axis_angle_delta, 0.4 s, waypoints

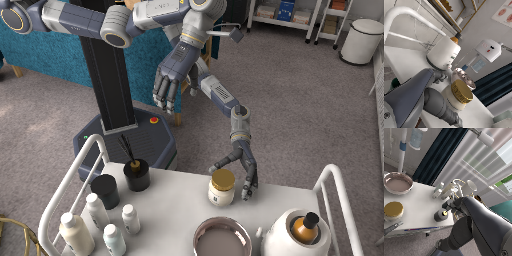R 526 128 847, 0 0 -100, 48 -88 0, 79, tips 15 -1 124, 21 94 126, 4 94 125, -13 95 122, -28 95 107. L 663 214 638, 40 -88 -24, -91 -42 0, 96, tips 15 12 123, 21 -106 124, 4 -106 125, -13 -107 122, -28 -104 102. Camera 1054 -61 1287, -67 28 -69, 37 93 1

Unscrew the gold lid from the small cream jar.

right position: 0.0 0.0 0.0; gripper: 7.9; thumb: 0.0 0.1 0.0; index: 0.0 0.0 0.0; middle: 0.0 0.0 0.0; ring: 0.0 0.0 0.0; little: 0.0 0.0 0.0
left position: 1.2 -2.6 -0.2; rotation: -0.16 -0.74 0.65 0.2
